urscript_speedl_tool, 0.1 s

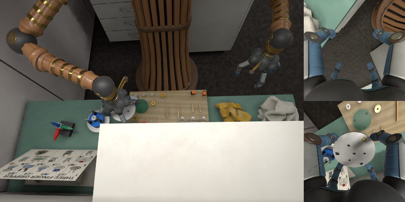R -251 951 301, 1 100 -1, 33 -1 -94, 127, tips 0 -76 179, 75 -1 179, 0 71 179, -72 -1 179. L 456 1016 515, 0 100 0, -100 0 2, 150, tips 0 85 179, 85 0 179, 0 -84 179, -84 0 179. Base. Camera 1125, -10 94 34, 99 10 0

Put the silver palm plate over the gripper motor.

speedl(in_tool([-0.228, -0.064, -0.004, 0.07, 0.00, -0.12]), a=5) # right
rq_move(108) # right
set_thumb([0.000, 0.000, 0.000]) # right
set_index([0.000, 0.000, 0.000]) # right
set_middle([0.000, 0.000, 0.000]) # right
set_ring([0.000, 0.000, 0.000]) # right
speedl(in_tool([-0.001, 0.003, -0.002, 0.00, 0.00, 0.00]), a=5) # left
rq_move(59) # left
set_thumb([0.000, 0.000, 0.000]) # left
set_index([0.000, 0.000, 0.000]) # left
set_middle([0.000, 0.000, 0.000]) # left
set_ring([0.000, 0.000, 0.000]) # left
set_base([0.000, 0.000, 0.00])
